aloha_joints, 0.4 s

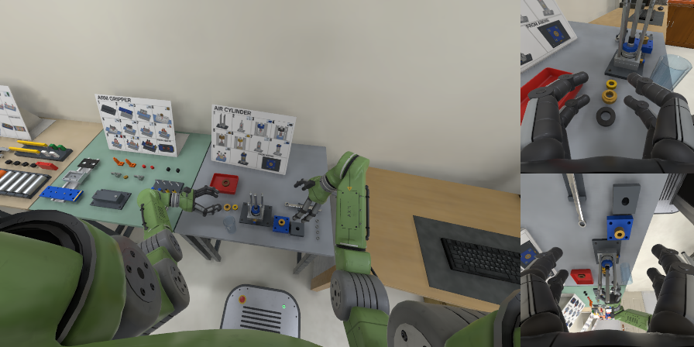R joints -1 -23 69 67 150 142 -46, 456 -91 180, 0 41 -91, -100 0 0, 119, tips 18 -68 146, 18 68 147, -18 68 147, -18 -68 147. L joints 43 7 29 36 112 -134 23, 466 262 74, 29 -90 -34, -95 -30 -1, 51, tips 18 34 146, 18 -33 146, -18 -34 147, -18 34 146. Torso joints 807. Base. Camera 105 12 824, 58 8 -81, 14 -99 0
[0.746, 0.117, 0.505, 0.629, 1.955, -2.338, 0.395, 0.41, 0.018, 0.034, 0.146, 0.018, -0.033, 0.146, -0.018, -0.034, 0.147, -0.018, 0.034, 0.146, -0.011, -0.407, 1.202, 1.167, 2.617, 2.484, -0.798, 0.95, 0.018, -0.068, 0.146, 0.018, 0.068, 0.147, -0.018, 0.068, 0.147, -0.018, -0.068, 0.147, 0.807, 0.000, 0.000, 0.000]

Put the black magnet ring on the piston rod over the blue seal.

[0.753, 0.274, 0.306, 0.534, 1.848, -2.226, 0.200, 0.41, 0.018, 0.034, 0.146, 0.018, -0.034, 0.146, -0.018, -0.034, 0.146, -0.018, 0.034, 0.146, -0.011, -0.408, 1.203, 1.167, 2.616, 2.485, -0.799, 0.95, 0.018, -0.068, 0.146, 0.018, 0.067, 0.147, -0.018, 0.067, 0.147, -0.018, -0.067, 0.147, 0.807, 0.000, 0.000, 0.000]
